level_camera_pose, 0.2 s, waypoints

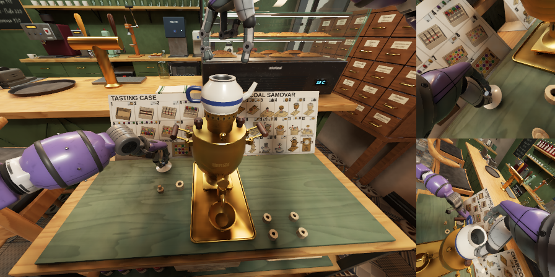R 36 35 342, 0 100 -1, -82 0 57, 73, tips 15 3 124, 24 91 125, 6 91 125, -10 40 66. L -191 434 404, 0 100 0, -34 0 -94, 11, tips 15 -33 125, 24 -60 126, 6 -59 125, -10 -40 66. Base. Head -8 37. Camera 479, 0 60 80, 100 0 0
R509509335500600499418500557073t500500500i500500500m500500500r500500500 L452609351500600500466500406011t500500500i500500500m500500500r500500500 B500500500 E500500

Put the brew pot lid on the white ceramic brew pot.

R517506331500600500418500557073 L452608351500600500466500406000t500491498i500502500m500505499 B499500500 E501499
